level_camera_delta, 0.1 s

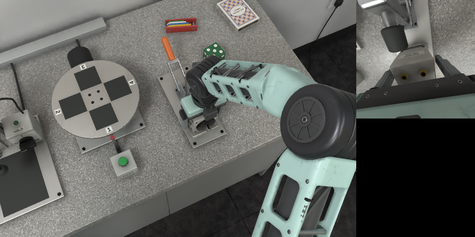R 64 889 398, 0 100 0, 90 0 43, 98. Camera 949, 0 91 40, 100 0 0

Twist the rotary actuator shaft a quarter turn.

R503500494503500494500
